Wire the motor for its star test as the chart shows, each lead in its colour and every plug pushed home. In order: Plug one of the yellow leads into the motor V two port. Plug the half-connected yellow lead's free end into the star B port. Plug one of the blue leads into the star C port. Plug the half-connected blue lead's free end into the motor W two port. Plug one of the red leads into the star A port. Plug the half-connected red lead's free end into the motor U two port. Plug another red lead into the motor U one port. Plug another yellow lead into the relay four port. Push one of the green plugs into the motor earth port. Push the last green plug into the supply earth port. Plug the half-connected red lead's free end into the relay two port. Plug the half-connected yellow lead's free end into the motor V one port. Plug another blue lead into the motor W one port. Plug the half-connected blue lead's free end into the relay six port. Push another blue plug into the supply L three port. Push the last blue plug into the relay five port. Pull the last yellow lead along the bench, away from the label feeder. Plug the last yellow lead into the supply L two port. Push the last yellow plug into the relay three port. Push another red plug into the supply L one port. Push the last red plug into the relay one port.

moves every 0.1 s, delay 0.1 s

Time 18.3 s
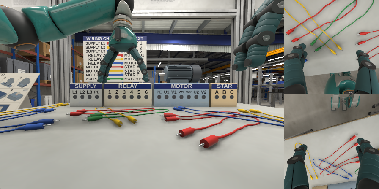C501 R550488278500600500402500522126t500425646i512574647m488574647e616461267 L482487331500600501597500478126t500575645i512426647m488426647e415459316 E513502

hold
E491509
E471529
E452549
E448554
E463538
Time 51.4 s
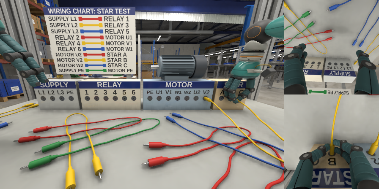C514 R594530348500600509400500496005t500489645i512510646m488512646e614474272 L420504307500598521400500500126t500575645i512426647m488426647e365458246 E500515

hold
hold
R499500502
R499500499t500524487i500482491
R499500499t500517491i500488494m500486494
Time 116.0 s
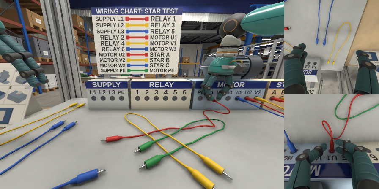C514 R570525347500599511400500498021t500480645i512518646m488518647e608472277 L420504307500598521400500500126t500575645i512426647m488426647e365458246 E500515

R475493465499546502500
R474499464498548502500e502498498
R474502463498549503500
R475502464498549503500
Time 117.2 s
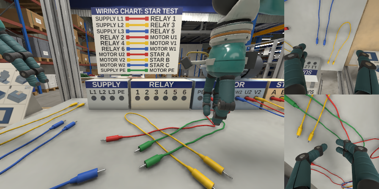C514 R539525302502600501544498590022t500480645i512519647m488519647e607475277 L420504307500598521400500500126t500575645i512426647m488426647e365458246 E500515

R481511472500537502500
R487510481500525501500
R493506490500514501500
hold
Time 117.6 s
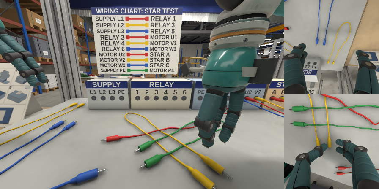C514 R531529290500600501584499554022t500480645i512519647m488519647e604480280 L420504307500598521400500500126t500575645i512426647m488426647e365458246 E500515

hold
hold
hold
R501506499500498500500
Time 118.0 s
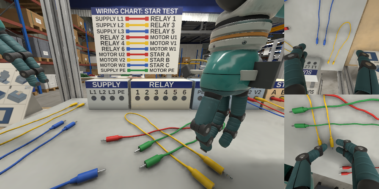C514 R530530289500600501587500550022t500480645i512519647m488519647e603480280 L420504307500598521400500500126t500575645i512426647m488426647e365458246 E500515

R501511498500497500500
R502514497499496499500
R501515497499496499500
R501516498500497500500
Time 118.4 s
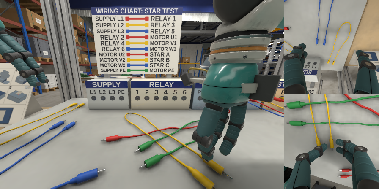C514 R531534288500600500584500554022t500480645i512519647m488519647e604483279 L420504307500598521400500500126t500575645i512426647m488426647e365458246 E500515

R501515498500498500500
R501511499
R500507500
R500504500
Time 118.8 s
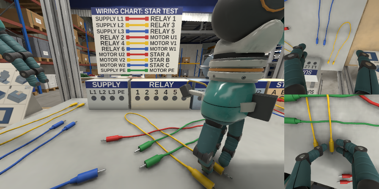C514 R531540287500600500583500556022t500480645i512519647m488519647e604486278 L420504307500598521400500500126t500575645i512426647m488426647e365458246 E500515

hold
Rt500499500
hold
Rt500503500i500496500m500496500
R500502500t500504500i500495500m500495500
hold
Rt500504500i500495500m500495500
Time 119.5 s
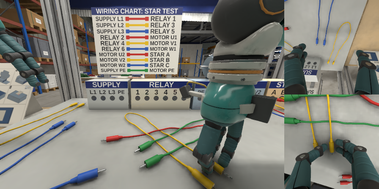C514 R531540287500600500583500556018t500482645i512517647m488517647e604486278 L420504307500598521400500500126t500575645i512426647m488426647e365458246 E500515

Rt500504500i500495500m500495500
Ri500495500
Rt500499500i500495500m500495500
Rt500502499i500498499m500499499
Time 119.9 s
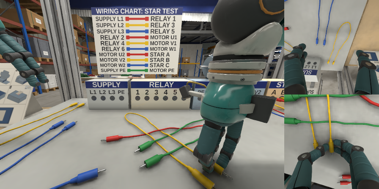C514 R531540287500600500583500556010t500485645i512512647m488513647e604486278 L420504307500598521400500500126t500575645i512426647m488426647e365458246 E500515

Rt500506497i500496498m500496498
Rt500511496i500494497m500494497
Rt500511496
R500500500
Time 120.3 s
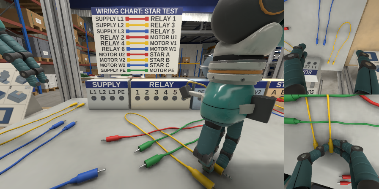C514 R531540287500600500583500556009t500485645i512511646m488511646e604486278 L420504307500598521400500500126t500575645i512426647m488426647e365458246 E500515

R500495500
R500488501500498500500i500493497
R499478505500492500500
R498472511500485500500
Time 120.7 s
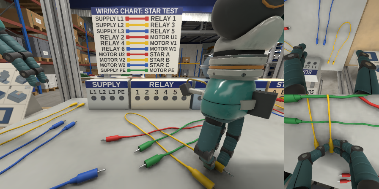C514 R531538287500600500582500557008t500486645i512511646m488511646e604485278 L420504307500598521400500500126t500575645i512426647m488426647e365458246 E500515

R497473519500477499500
R497478525499469499500e492482508
R496484527499466499500
R496488527500465499500
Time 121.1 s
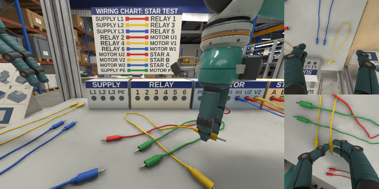C514 R530527295501600499560500580008t500486645i512511646m488511646e602478281 L420504307500598521400500500126t500575645i512426647m488426647e365458246 E500515

R496491527500465499500
R496493527500465499500
R496494527500465499500
R496496527501465499500
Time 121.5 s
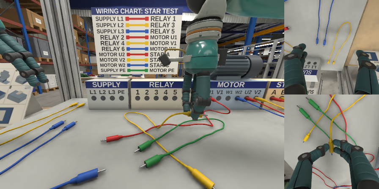C514 R528523306502600499512500599008t500486645i512511646m488511646e597475285 L420504307500598521400500500126t500575645i512426647m488426647e365458246 E500515

R496497527501465499500
R496498527501465499500
R497498527501465499500
R496499526501465499500
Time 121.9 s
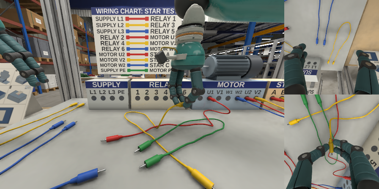C514 R526522318502600501462500592008t500486645i512511646m488511646e592474287 L420504307500598521400500500126t500575645i512426647m488426647e365458246 E500515

R496501526501465499500
R496502526501465498500
R497503527501465498500e487495505
R497505527501464499500e487496504
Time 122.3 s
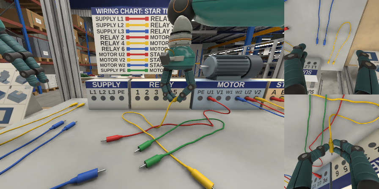C514 R525522329502600503421500561008t500486645i512511646m488511646e586473290 L420504307500598521400500500126t500575645i512426647m488426647e365458246 E500515

R497508527501464500500e487500504
R497512525501466499500
R497515519501475499500
R498514512501485500500
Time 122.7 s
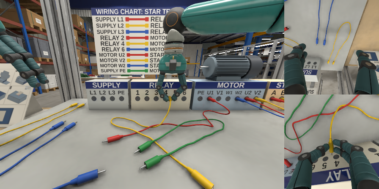C514 R523526341501600504401500514008t500486645i512511646m488511646e580473292 L420504307500598520400500500126t500575645i512426647m488426647e365458246 E500515

R500509505500492500500
hold
R500500500501500500500
hold
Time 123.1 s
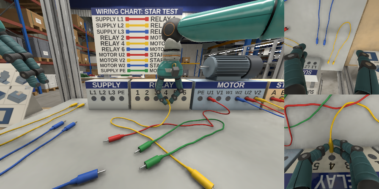C514 R523530344500600505400500499008t500486645i512511646m488511646e578475292 L420504307500598521400500500126t500575645i512426647m488426647e365458246 E500515

hold
R500500500t500511496i500492497m500492497
R500499502500501500500t500513495i500490496m500491496
R500499504500502500500m500490496
R500499504t500513494i500489495
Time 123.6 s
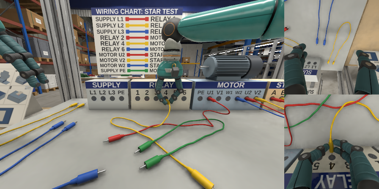C514 R523530344500600506400500500007t500487645i512511646m488511646e578475292 L420504307500598521400500500126t500575645i512426647m488426647e365458246 E500515

R500499504500501500500
R500499505
R500500505
R500500505
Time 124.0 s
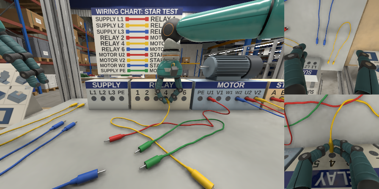C514 R523530346500600505400500502007t500487645i512511646m488511646e577474292 L420504307500598521400500500126t500575645i512426647m488426647e365458246 E500515

R500500506
hold
hold
hold
